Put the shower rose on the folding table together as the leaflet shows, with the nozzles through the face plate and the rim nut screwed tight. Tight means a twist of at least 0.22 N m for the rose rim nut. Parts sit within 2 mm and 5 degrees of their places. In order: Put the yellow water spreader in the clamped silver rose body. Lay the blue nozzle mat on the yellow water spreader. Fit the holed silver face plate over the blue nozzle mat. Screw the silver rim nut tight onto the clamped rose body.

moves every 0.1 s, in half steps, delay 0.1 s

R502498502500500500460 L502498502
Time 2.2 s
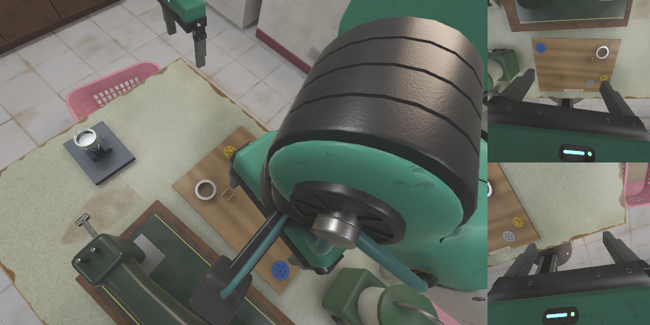C566 R478599364500600501438500578110e479584448 L515575262500600500438500578110e593559229

R506504496500504500460 L504494500
R514512486500508500460e494496488 L506490498e504486498
R528524470498518500460e490484484 L510480492e510470494
R541534457498528500464e486476474 L514466486e518456494
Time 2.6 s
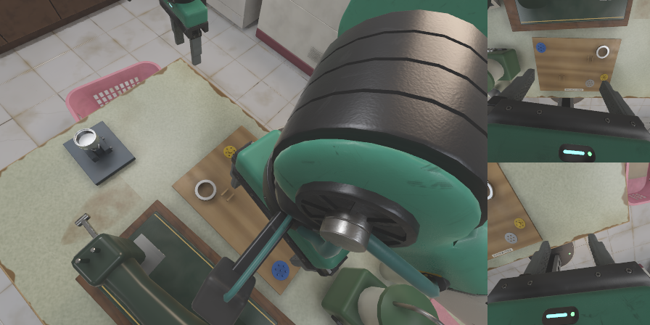C566 R480601361501600501442500581053e478584447 L516574261500600500438500579110e594558229

R549542447498532500500e482474462 L520454480e526442492
R553546441498534500500e481478452 L522446474e532432494
R553548441498536500500e483498440 L524436470e538426496
R553548441498536500500 L528432470e536424502
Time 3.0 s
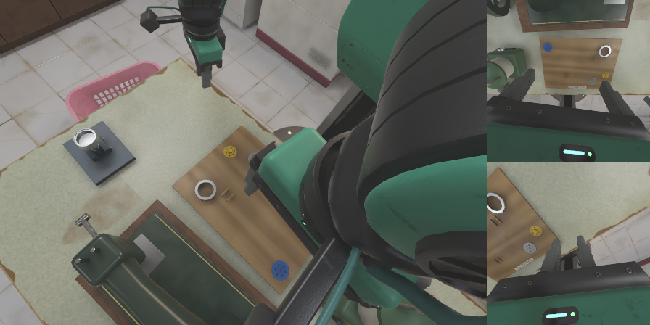C566 R490611349500600500464500593028e475578440 L520564256500600500438500579110e600545227

R553550443498536500500 L528428468e536424506
R553552445500536500500 L528428468e536428510
R549556447498536498500 L528432470e534434512
R545562451498536498500 L526436472e532436516
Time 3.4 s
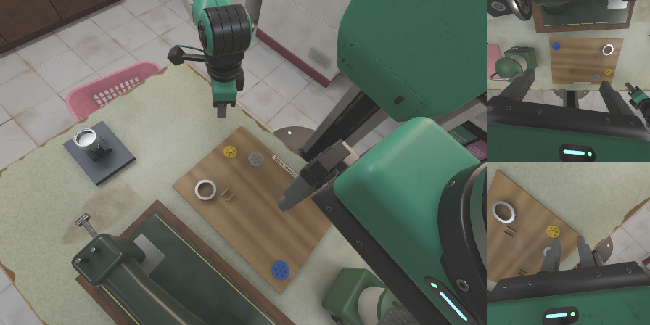C566 R501622336500600501490499600028e473584425 L526548248500600500438499579110e609529227

R537568460500536500500 L520442476e524442520
R530576468500536500500 L518452482e518454518
R520578478498530500500 L514464488e512466516
R510570492498520500500 L508476492e504478512
